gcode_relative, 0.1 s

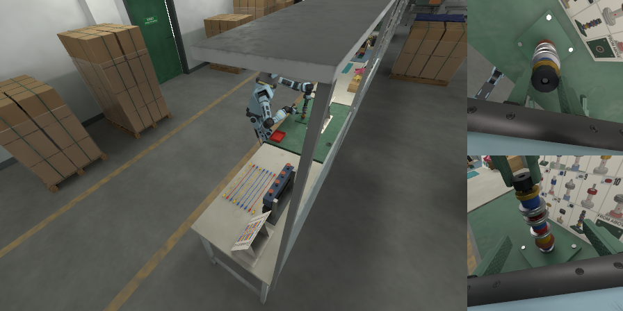R 441 -109 995, 74 60 -31, 63 -78 0, 110. L 500 -34 1051, -2 0 -100, 36 -93 -1, 40. Base. Camera 441 -2267 2272, -28 67 -69, 94 32 -7

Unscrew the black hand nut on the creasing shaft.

T2 G91 G1 X0.0 Y0.0 Z0.0 A0.2 B-0.1 C8.4 S36.0
